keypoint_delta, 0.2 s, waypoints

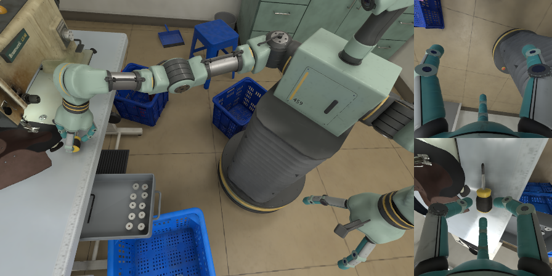R -369 587 329, -38 90 -19, 86 27 -43, 45, tips 0 -30 146, 26 15 146, -26 15 146. L 363 484 75, 0 100 0, -74 0 67, 142, tips 0 82 147, 71 -41 147, -71 -41 147. Camera 734, 8 85 52, 100 -10 0

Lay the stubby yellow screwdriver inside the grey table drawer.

R496508497t500500500i499500500m500500500 L500500500500500500500500500
